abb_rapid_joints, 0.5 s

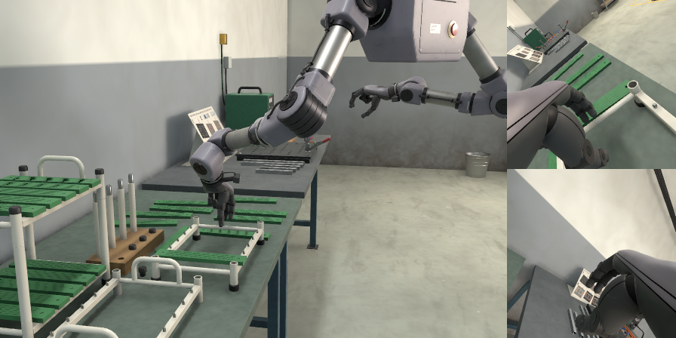R joints -35 26 136 9 -22 9, 394 -282 350, 62 11 -78, 74 24 63, 43, tips 15 18 124, 23 76 125, 5 76 125, -11 40 66, -27 38 59. L joints -17 41 91 77 -56 -71, 322 421 86, 0 0 -100, -57 82 0, 50, tips 15 -14 124, 23 -79 125, 5 -79 126, -11 -40 66, -27 -38 59. Torso joints 679. Base. Camera -844 1331 556, 73 -64 -21, -66 -75 0
T_ROB_R: MoveAbsJ [-35.5,26.0,136.4,8.7,-22.0,8.5], vmax, fine, tool0;
T_ROB_R: g_MoveTo 43.0;
T_ROB_R: Set_thumb [15.1,17.9,124.1];
T_ROB_R: Set_index [23.1,75.7,125.4];
T_ROB_R: Set_middle [5.0,76.1,125.4];
T_ROB_R: Set_ring [-11.3,39.9,66.3];
T_ROB_R: Set_little [-27.0,37.6,59.4];
T_ROB_L: MoveAbsJ [-16.6,40.9,90.7,77.2,-56.3,-70.8], vmax, fine, tool0;
T_ROB_L: g_MoveTo 50.4;
T_ROB_L: Set_thumb [15.2,-13.9,124.2];
T_ROB_L: Set_index [23.4,-79.4,125.4];
T_ROB_L: Set_middle [5.0,-79.3,125.7];
T_ROB_L: Set_ring [-11.3,-40.2,66.0];
T_ROB_L: Set_little [-27.1,-37.8,59.3];
Set_torso [679.4];
Set_base [0.0,0.0,0.0];

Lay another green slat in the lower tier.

T_ROB_R: MoveAbsJ [-35.6,26.0,136.4,9.0,-22.0,8.3], vmax, fine, tool0;
T_ROB_R: g_MoveTo 43.2;
T_ROB_R: Set_thumb [15.2,17.7,124.1];
T_ROB_R: Set_index [23.1,76.6,125.2];
T_ROB_R: Set_middle [5.0,75.7,125.9];
T_ROB_R: Set_ring [-11.3,39.9,66.4];
T_ROB_R: Set_little [-27.0,37.4,59.9];
T_ROB_L: MoveAbsJ [-5.2,24.5,85.0,60.1,-63.1,-69.7], vmax, fine, tool0;
T_ROB_L: g_MoveTo 50.7;
T_ROB_L: Set_thumb [15.3,-13.8,124.1];
T_ROB_L: Set_index [23.5,-79.2,125.4];
T_ROB_L: Set_middle [5.0,-79.1,125.7];
T_ROB_L: Set_ring [-11.6,-40.2,66.1];
T_ROB_L: Set_little [-27.3,-37.7,59.4];
Set_base [0.1,-0.1,0.0];
